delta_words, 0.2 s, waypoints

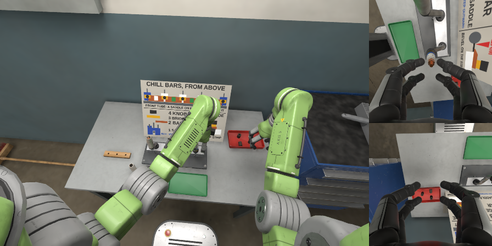R 316 625 332, 0 100 0, -100 0 8, 39, tips 18 -27 146, 18 28 146, -18 28 147, -18 -27 146. L 71 684 362, 0 100 0, 26 0 97, 23, tips 18 20 147, 18 -20 146, -18 -20 146, -18 20 146. Base. Head 5 55. Camera 1666, 0 82 57, 100 0 0

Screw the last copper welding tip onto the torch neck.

R right 0 open 1t500501500i500500500m500500500r500500500 L right 1 away 3 ccw 9 open 1t500500500i500501500m500500500r500500500 B500500500 E500500
